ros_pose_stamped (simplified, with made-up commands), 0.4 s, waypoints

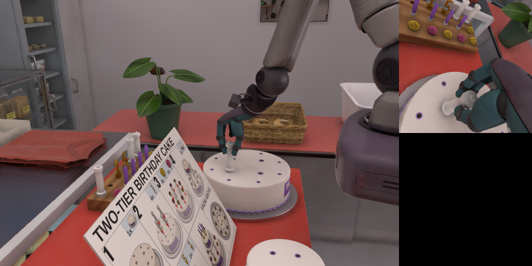R 444 -106 158, 1 2 -100, 94 -34 1, 12, tips 15 32 124, 24 58 125, 6 59 125, -10 43 56, -22 42 51. Base. Camera 107 727 539, 43 -83 -35, -89 -45 -2
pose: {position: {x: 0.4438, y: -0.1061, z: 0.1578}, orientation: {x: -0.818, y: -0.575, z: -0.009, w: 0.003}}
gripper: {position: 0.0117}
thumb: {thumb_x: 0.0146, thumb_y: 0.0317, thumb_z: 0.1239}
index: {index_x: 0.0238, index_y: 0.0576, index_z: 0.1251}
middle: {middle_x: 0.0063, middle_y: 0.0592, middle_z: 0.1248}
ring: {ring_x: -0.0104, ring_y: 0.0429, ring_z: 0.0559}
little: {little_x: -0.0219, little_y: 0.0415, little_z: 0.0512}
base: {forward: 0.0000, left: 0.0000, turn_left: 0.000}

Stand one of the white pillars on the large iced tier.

pose: {position: {x: 0.4439, y: -0.1060, z: 0.1743}, orientation: {x: -0.818, y: -0.575, z: -0.009, w: 0.003}}
gripper: {position: 0.0283}
thumb: {thumb_x: 0.0144, thumb_y: 0.0213, thumb_z: 0.1243}
index: {index_x: 0.0246, index_y: 0.0699, index_z: 0.1254}
middle: {middle_x: 0.0062, middle_y: 0.0709, middle_z: 0.1251}
ring: {ring_x: -0.0105, ring_y: 0.0426, ring_z: 0.0568}
little: {little_x: -0.0217, little_y: 0.0410, little_z: 0.0532}
base: {forward: 0.0001, left: 0.0000, turn_left: 0.000}
